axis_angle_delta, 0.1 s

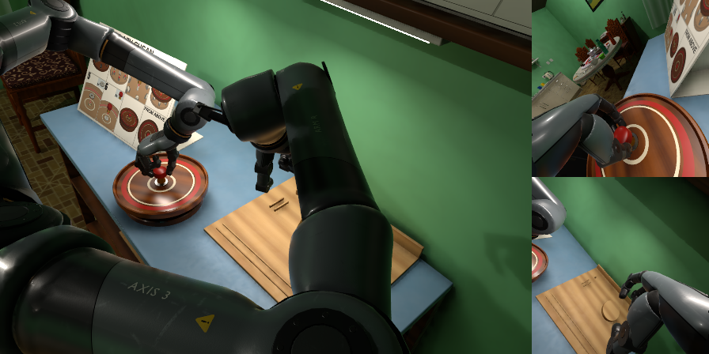R 480 -117 314, 0 0 -100, 94 34 0, 27, tips 17 17 108, 27 76 109, 6 44 75, -13 40 67. L 413 260 99, 0 0 -100, 78 -63 0, 25, tips 17 -26 123, 25 -68 124, 6 -67 124, -14 -43 56. Base. Camera 126 -526 776, 47 59 -65, 80 -60 4

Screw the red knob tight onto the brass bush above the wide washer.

right position: -0.1 0.1 0.0; gripper: 2.7; thumb: 0.0 -0.1 0.0; index: 0.0 0.1 0.0; middle: 0.0 0.0 -0.1; ring: 0.0 0.0 -0.1
left position: -0.1 0.1 0.0; rotation: 0.00 0.00 -1.00 27.2; gripper: 1.0; thumb: 0.1 -1.9 -0.5; index: -0.1 0.8 -0.2; middle: 0.0 1.0 -0.3; ring: 0.0 0.0 0.0
base: 0.0 0.0 0.0
